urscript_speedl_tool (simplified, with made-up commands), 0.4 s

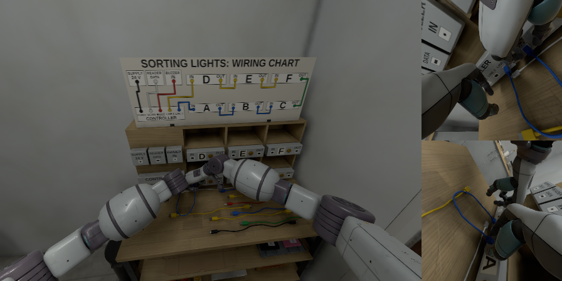R -92 635 643, -9 88 47, -99 -4 -12, 15, tips 22 33 153, 23 83 154, 8 55 91. L -235 633 567, -38 92 -1, 27 10 -96, 14, tips 21 -34 153, 23 -82 155, 9 -54 92. Base. Head 0 29. Camera 695, 0 48 88, 100 0 0

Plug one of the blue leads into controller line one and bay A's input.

right: speedl(in_tool([0.000, 0.001, -0.011, 0.00, 0.00, 0.00]), a=5)
right: rq_move(222)
right: set_thumb([0.000, 0.000, 0.000])
right: set_index([0.000, 0.000, 0.000])
right: set_middle([0.001, 0.000, 0.004])
left: speedl(in_tool([-0.007, -0.002, 0.003, 0.00, 0.00, 0.00]), a=5)
left: rq_move(225)
left: set_thumb([0.000, 0.000, 0.000])
left: set_index([0.000, 0.000, 0.000])
left: set_middle([0.000, 0.000, 0.000])
set_base([0.000, 0.000, 0.000])
set_head([0.00, 0.00])
